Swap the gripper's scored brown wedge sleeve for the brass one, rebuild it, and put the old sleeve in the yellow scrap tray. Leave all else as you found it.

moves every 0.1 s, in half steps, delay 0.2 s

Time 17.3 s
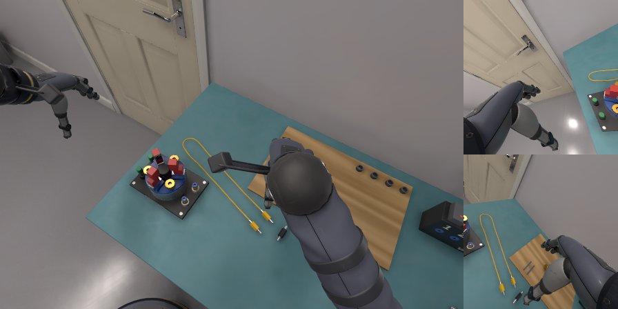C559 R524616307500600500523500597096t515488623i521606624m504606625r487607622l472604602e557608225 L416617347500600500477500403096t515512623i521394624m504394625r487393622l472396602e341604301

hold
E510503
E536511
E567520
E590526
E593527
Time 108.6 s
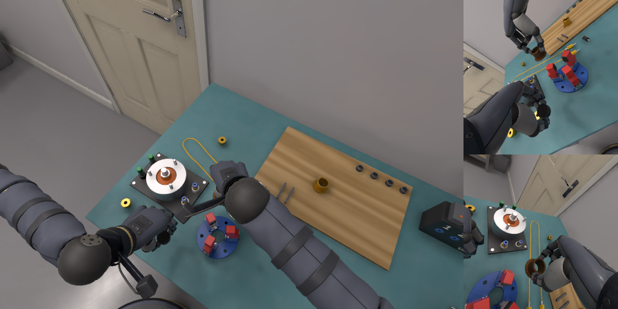C559 R504645307500600500466500594016t515526624i515568625m507545562r490542556l478542551e560597216 L463656286500600500447500415024t515473624i524433626m506435625r490457556l478458551e379619303

R607520449500472500500
R607520449500472500500
R609520450500474500500
R606522452500474500500
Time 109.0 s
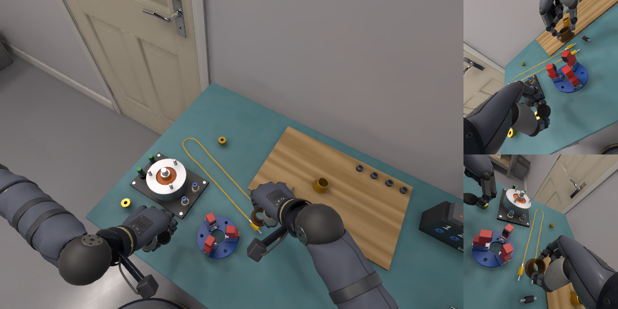C559 R527650295500600500449500586016t515526624i515568625m507545562r490542556l478542551e562598198 L463656286500600500447500415024t515472624i524433626m506434625r490457556l478458551e379619303

R592534456499476498500
R572544464499480498500
R540552481
R513552494
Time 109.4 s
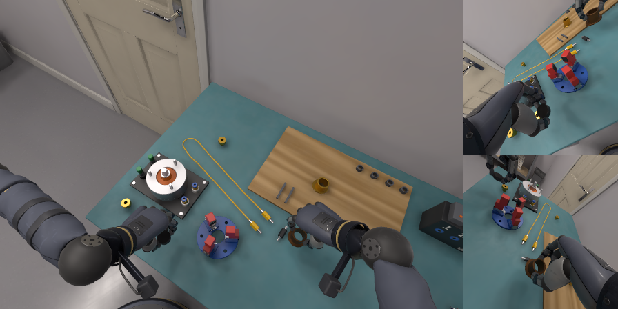C559 R548656285500600500434500575016t515526624i515568625m507545562r490542556l478542551e562598191 L463656286500600500447500415024t515472624i524433626m506434625r490457556l478458551e379619303

R500542500
R498524501
R498510501
hold
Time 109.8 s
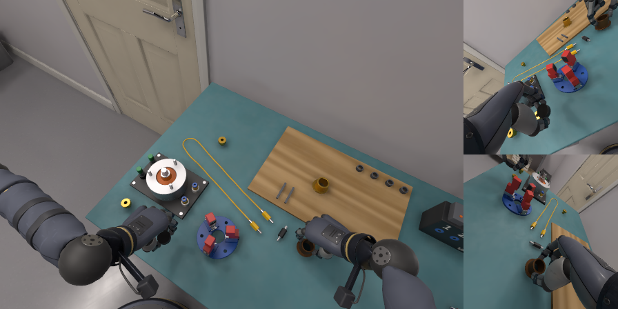C559 R552666283500600499432500573016t515526624i515568625m507545562r490542556l478542551e562599192 L463656286500600500447500415024t515472624i524433626m506434625r490457556l478458551e379619303

hold
R500500500500498500500
hold
hold
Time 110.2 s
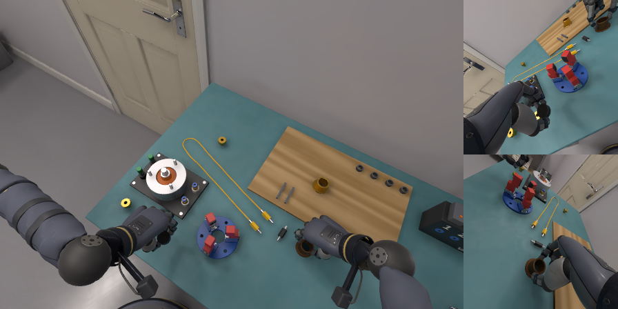C559 R552667284500600500432500573016t515526624i515568625m507545562r490542556l478542551e562599192 L463656286500600500447500415024t515472624i524433626m506434625r490457556l478458551e379619303

R499502498t502514496i502486496
Rt501505499i501495499
Rt500499500i500501500
R500500500t500498500i500502500
R500498500t500497500i500503500
R500490500t500496500i500504500
R500476500t500493500i500507500m500499505r500500503l501498502
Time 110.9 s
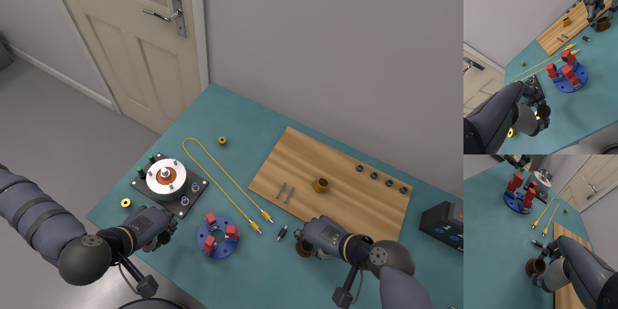C559 R552667283500600500432500573020t514523624i515571625m507545562r490542556l478542551e562599192 L463656286500600500447500415024t515472624i524433626m506434625r490457556l478458551e379619303

R501464506500502500500i500505500m500498507r500499504l500499503
R510454528500516500500t501496500m500499508r500500505l500498505
R520450557500530500500m500500506r500500504e504494529
R532460584500542500500m500500504r500500503l500500502e503494551
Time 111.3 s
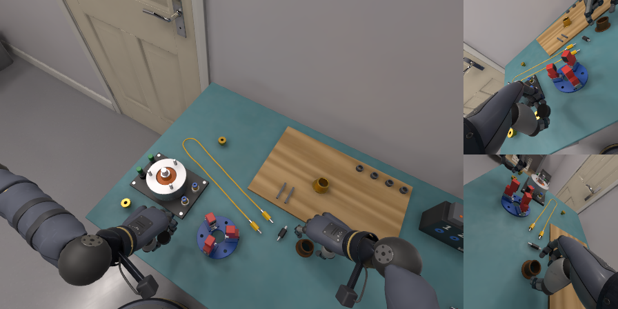C559 R553660286500600500435500576029t515517624i515578625m507543569r490542560l478540554e562599193 L463656286500600500447500415024t515472624i524433626m506434625r490457556l478458551e379619303

R539472603500552500500m500500503r500500502l500500502
R542480611500558500500r500500502
R542482611501558497500l501500502
R540484607501556497500r500499501
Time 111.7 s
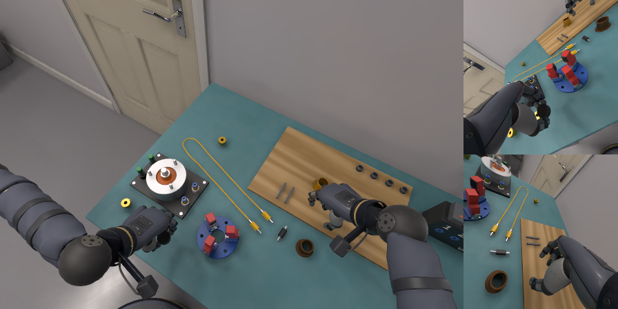C559 R561653306499600499467500594030t515516624i515578625m507543574r490542564l478540558e562598207 L463656286500600500447500415024t515472624i524433626m506434625r490457556l478458551e379619303

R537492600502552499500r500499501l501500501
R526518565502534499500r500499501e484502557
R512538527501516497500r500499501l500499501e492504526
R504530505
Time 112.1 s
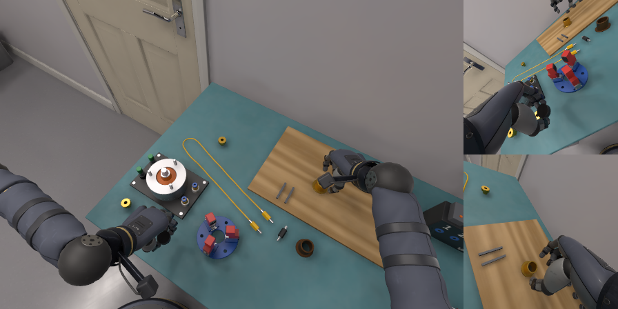C559 R568652326499600500501500600030t515516624i515578625m507544574r490541565l479540559e558598224 L463656286500600500447500415024t515472624i524433626m506434625r490457556l478458551e379619303

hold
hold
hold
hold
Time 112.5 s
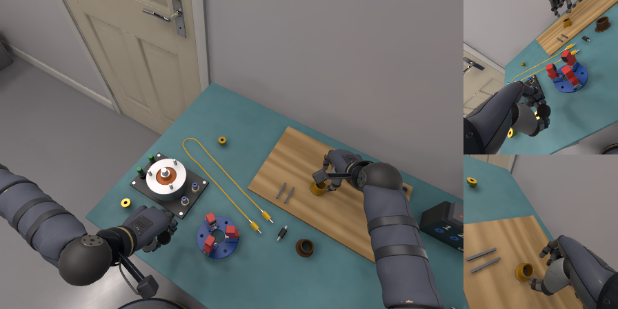C559 R569656327500600500504500600030t515516624i515578625m507544574r490540566l479539560e558599225 L463656286500600500447500415024t515472624i524433626m506434625r490457556l478458551e379619303

R489500490
R479500481
R485500485
hold
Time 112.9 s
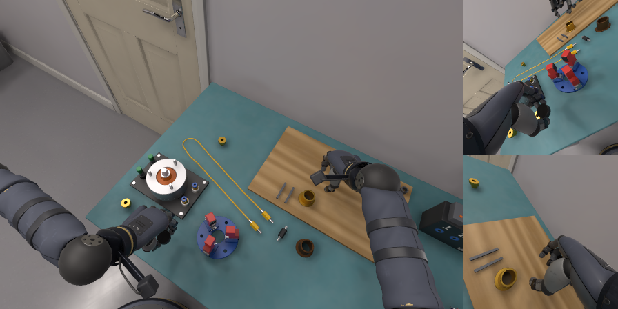C559 R567656325500600500504500600030t515516624i515578625m507544574r490540566l479539560e559599222 L463656286500600500447500415024t515472624i524433626m506434625r490457556l478458551e379619303

hold
hold
R479496483
R461494467
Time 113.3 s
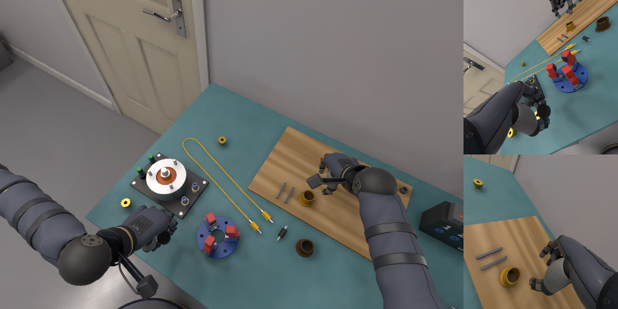C559 R566656324500600500504500600030t515516624i515578625m507544574r490540566l479539560e559599221 L463656286500600500447500415024t515472624i524433626m506434625r490457556l478458551e379619303

R458496464
R465502470 Lt502487497i499511497m500504499
R479504483
hold
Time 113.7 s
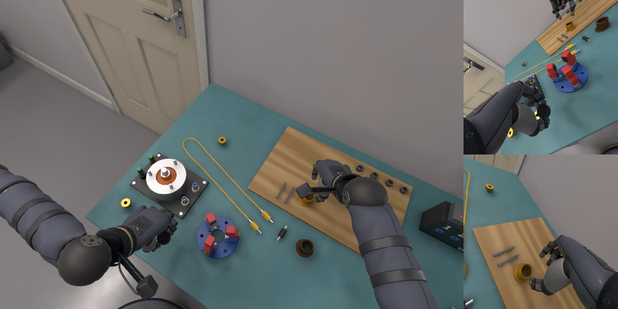C559 R558656317500600500504500600030t515516624i515578625m507544574r490540566l479539560e561598214 L463656286500600500447500415024t515472624i524433626m506435625r490457556l478458551e379619303

hold
hold
R498518501
R498536501
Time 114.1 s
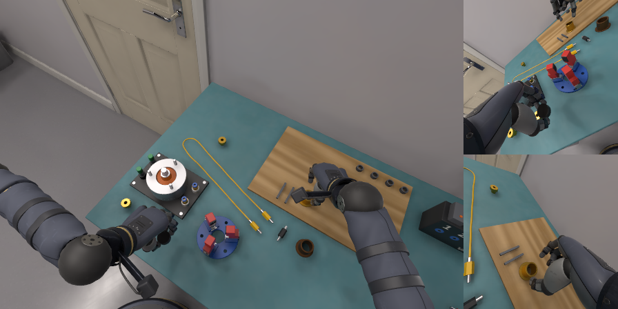C559 R557656317500600500504500600030t515516624i515578625m507544574r490540566l479539560e561598213 L463656286500600500447500415024t515473624i524433626m506435625r490457556l478458551e379619303

R500542500
R502534499
R500520500
hold
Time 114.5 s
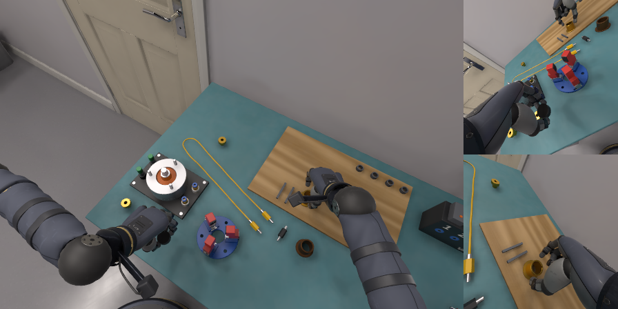C559 R557664317500600500504500600030t515516624i515578625m507544574r490540566l479539560e561600214 L463656286500600500447500415024t515473624i524433626m506435625r490457556l478458551e379619303

hold
hold
Rt500508500i500492500
Rt500512500i500488500
Rt500511500i500489500
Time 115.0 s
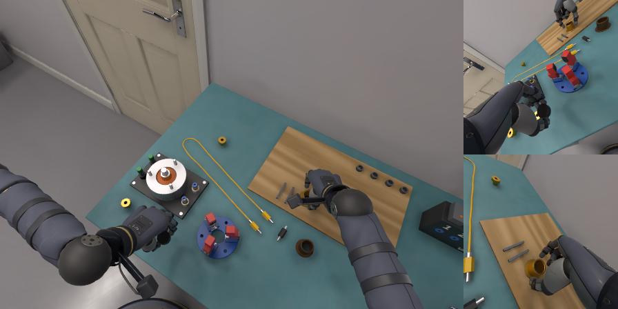C559 R557665317500600500504500600027t515518624i515576625m507544574r490540566l479539560e561601215 L463656286500600500447500415024t515473624i524433626m506435625r490457556l478458551e379619303

Rt500502499i500498499l500500499
Rt501508498i502492498m500500497r500500498l501501498
Rt501516495i502485495r500500497l501500497
R500486500t501517495i502484495m500500497r500500497l501500497
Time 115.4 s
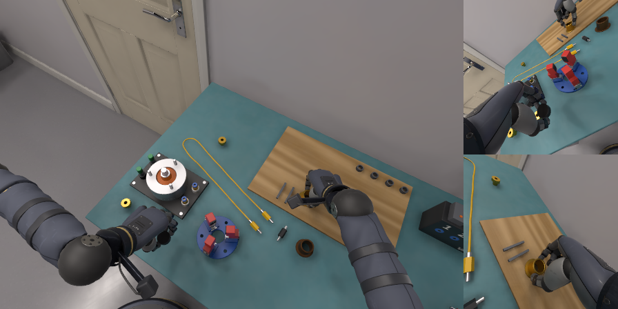C559 R557665317500600500504500600018t515524624i515569625m507544573r490540565l479539559e561601215 L463656286500600500447500415024t515473624i524433626m506435625r490457556l478458551e379619303

R499460498t501519495i502482495m500500497r500500497
R485440500m500500497r500500497l501500498
R458434503m500500497r500500497l500501498e502476504
R427444508m500500497r500500497l500500498
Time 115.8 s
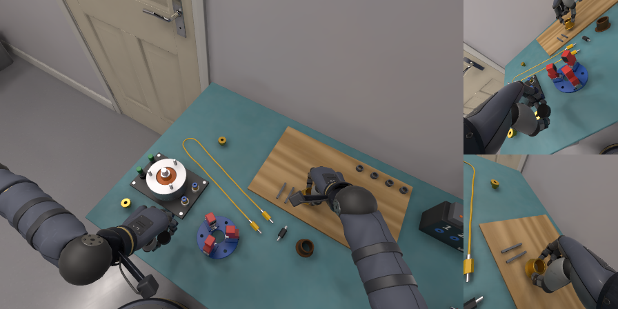C559 R556658317500600500504500600016t515525624i515568625m507544569r490540561l479539556e561599214 L463656286500600500447500415024t515473624i524433626m506435625r490457556l478458551e379619303

R400462511m500500497r500501497l500500498
R386476513
R381480513t503518496m500500497r500501498l500501498
R381480513e484492553
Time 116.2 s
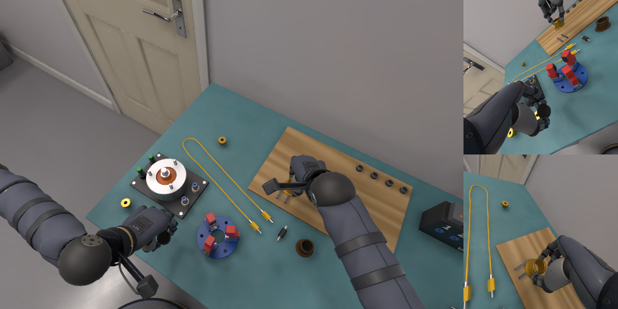C559 R537649319500600500504500600016t515525624i515568625m507544565r490541558l479539553e560596218 L463656286500600500447500415024t515473624i524433626m506435625r490457556l478458551e379619303

R381480513e480488559
R380480511m500501499r499501499l500501499e474488566
R378480512e468486571
R381480513
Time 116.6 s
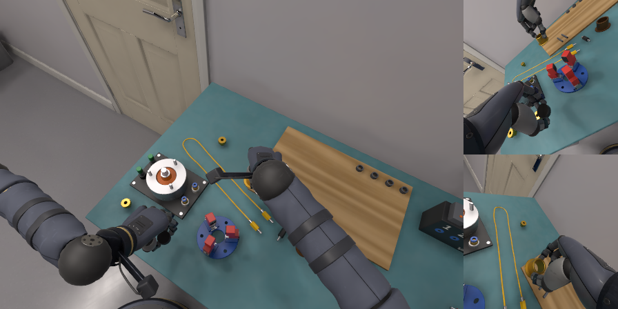C559 R511645322500600500504500600016t516525624i515568625m507544563r490541557l478541551e556594231 L463656286500600500447500415024t515473624i524433626m506435625r490457556l478458551e379619303

R381480513500498500500t501518495r500502499l500501500
R381480513
R381480513e437482580
R383482512e433480575
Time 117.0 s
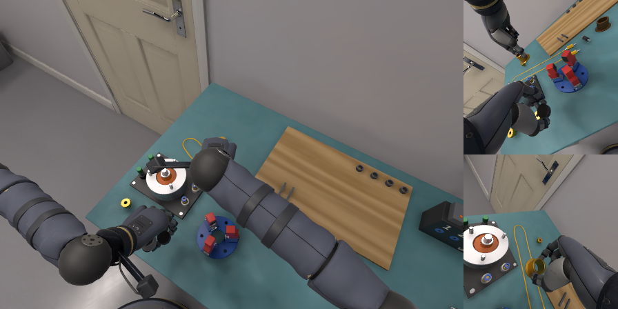C559 R485641325500600500503500600016t515525624i515568625m507545563r490543556l478542551e546592248 L463656286500600500447500415024t515473624i524433626m506435625r490457556l478458551e379619303

R387484510e426486571
R409498507e440494552
R450522505 Le501496502
R481530502
